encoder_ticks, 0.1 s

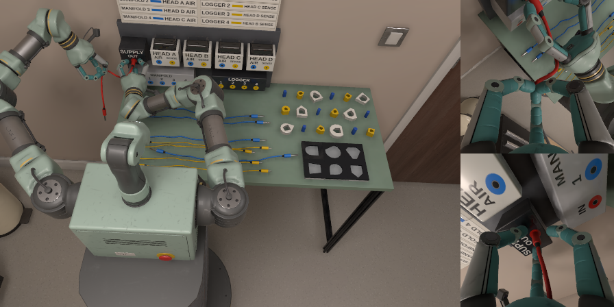R joints 95 -9 -119 86 36 -95 28, 659 156 1042, 98 18 -8, -20 85 -49, 38, tips 0 -27 147, 23 13 146, -24 13 147. L joints 100 46 -86 75 -99 108 -97, 567 247 1077, 0 -42 -91, -9 -90 42, 0, tips 0 5 133, 9 -7 133, -4 -4 133. Torso joints 355. Base. Camera -339 -192 2035, 53 -2 -85, 3 -100 5
3127,1948,696,3022,2456,963,2364,38,0,-27,147,23,13,146,-24,13,147,3189,2566,1070,2904,917,3282,943,0,0,5,133,9,-7,133,-4,-4,133,355,0,0,2048

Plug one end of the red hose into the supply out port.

3126,1945,697,3019,2459,960,2363,41,0,-27,146,24,13,147,-28,16,146,3188,2566,1070,2903,917,3282,942,10,0,-10,120,-11,6,114,14,9,114,355,0,0,2048
